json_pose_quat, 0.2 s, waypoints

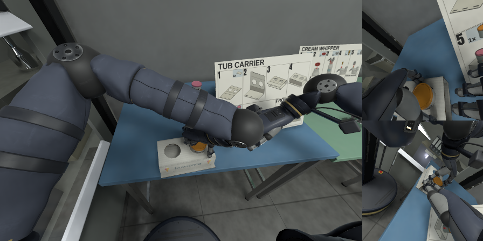R 356 -279 72, 0 2 -100, -5 100 2, 30, tips 55 104 74, 27 144 97, 4 153 102, -18 145 98, -40 123 85. L 378 -91 61, 2 -1 -100, -83 -56 -1, 85, tips 15 4 124, 24 -97 125, 6 -94 124, -10 -40 62, -21 -40 56. Base. Camera 130 -8 437, 70 -6 -71, -9 -100 0
{"right": {"position": [0.356, -0.279, 0.072], "rotation": [0.000, -0.023, 1.000, 0.010], "gripper": 0.030, "thumb": [0.055, 0.104, 0.074], "index": [0.027, 0.144, 0.097], "middle": [0.004, 0.153, 0.102], "ring": [-0.018, 0.145, 0.098], "little": [-0.040, 0.123, 0.085]}, "left": {"position": [0.378, -0.091, 0.061], "rotation": [0.001, -0.884, 0.468, -0.011], "gripper": 0.085, "thumb": [0.015, 0.004, 0.124], "index": [0.024, -0.097, 0.125], "middle": [0.006, -0.094, 0.124], "ring": [-0.010, -0.040, 0.062], "little": [-0.021, -0.040, 0.056]}, "base": [0.000, 0.000, 0.000]}

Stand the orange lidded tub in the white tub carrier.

{"right": {"position": [0.357, -0.279, 0.072], "gripper": 0.029, "ring": [-0.018, 0.144, 0.098]}, "left": {"position": [0.379, -0.091, 0.068], "rotation": [0.000, -0.884, 0.467, -0.010], "gripper": 0.078, "thumb": [0.015, -0.002, 0.125], "index": [0.024, -0.093, 0.125], "middle": [0.006, -0.094, 0.125], "ring": [-0.010, -0.040, 0.066], "little": [-0.021, -0.039, 0.059]}, "base": [0.000, 0.000, 0.001]}
